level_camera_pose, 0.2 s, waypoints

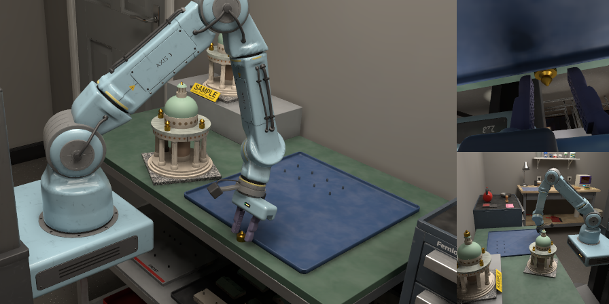R 56 705 1125, -24 95 -21, 65 0 -76, 34. Camera 729, 2 42 91, 100 -5 0
R514676531476595479565500424034

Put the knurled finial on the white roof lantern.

R514678531476595479565500424029
